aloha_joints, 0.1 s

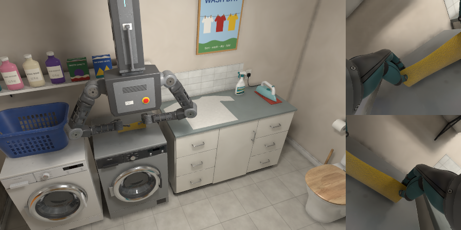R joints -5 36 -64 111 -52 -62 90, 335 -93 934, 38 0 -92, 92 3 38, 4, tips 17 39 122, 21 58 126, 4 58 125, -13 52 122. L joints -8 39 -62 112 -54 -63 93, 326 122 931, 38 1 -93, -93 -3 -38, 4, tips 16 -41 122, 21 -60 125, 4 -59 125, -13 -56 122. Torso joints 755. Base. Camera -1378 140 2166, 79 -23 -56, -29 -96 -1
[-0.148, 0.674, -1.082, 1.960, -0.935, -1.095, 1.627, 0.04, 0.016, -0.041, 0.122, 0.021, -0.060, 0.125, 0.004, -0.059, 0.125, -0.013, -0.056, 0.122, -0.090, 0.628, -1.126, 1.935, -0.916, -1.080, 1.564, 0.04, 0.017, 0.039, 0.122, 0.021, 0.058, 0.126, 0.004, 0.058, 0.125, -0.013, 0.052, 0.122, 0.755, 0.000, 0.000, 0.000]

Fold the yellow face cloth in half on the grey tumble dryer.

[-0.194, 0.659, -1.115, 1.897, -1.056, -1.099, 1.723, 0.00, 0.016, -0.048, 0.119, 0.021, -0.053, 0.123, 0.004, -0.055, 0.124, -0.013, -0.055, 0.121, -0.140, 0.621, -1.153, 1.877, -1.037, -1.075, 1.667, 0.00, 0.017, 0.048, 0.120, 0.020, 0.049, 0.122, 0.004, 0.055, 0.124, -0.013, 0.052, 0.122, 0.754, 0.000, 0.000, 0.000]
